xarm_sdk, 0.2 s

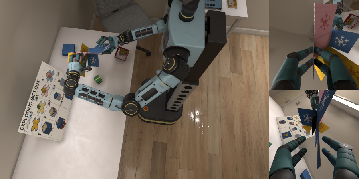R 500 -18 1015, 69 68 24, 23 -53 82, 41, tips 19 -29 131, 19 29 131, -19 29 131, -19 -29 131. L 571 141 1154, 10 -95 -29, -32 24 -92, 0, tips 19 4 130, 19 -6 130, -19 -5 130, -19 5 130. Base. Camera 220 677 2118, 3 -37 -93, -99 -13 2
right.set_servo_cartesian([500.3, -18.0, 1015.5, 73.7, -31.7, 143.1])
right.set_gripper_position(316)
right.move_thumb(18.6, -29.1, 131.4)
right.move_index(18.6, 28.6, 130.8)
right.move_middle(-18.6, 29.0, 130.8)
right.move_ring(-18.6, -28.9, 131.1)
left.set_servo_cartesian([571.4, 141.0, 1154.4, -107.4, -16.3, -169.1])
left.set_gripper_position(0)
left.move_thumb(18.7, 3.9, 129.5)
left.move_index(18.6, -6.3, 130.4)
left.move_middle(-18.6, -5.4, 130.1)
left.move_ring(-18.6, 4.7, 129.7)
base.move(0.0, 0.0, 0.0)

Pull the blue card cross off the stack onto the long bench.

right.set_gripper_position(317)
right.move_thumb(18.6, -28.6, 131.6)
right.move_index(18.6, 28.6, 130.7)
right.move_middle(-18.6, 29.1, 130.8)
right.move_ring(-18.6, -28.7, 131.2)
left.set_servo_cartesian([571.4, 141.2, 1154.3, -107.5, -16.3, -169.1])
left.move_thumb(18.5, -18.3, 114.6)
left.move_index(18.6, 27.7, 104.2)
left.move_middle(-18.6, 27.8, 104.1)
left.move_ring(-18.6, -27.7, 103.7)
base.move(0.2, -0.1, 0.0)
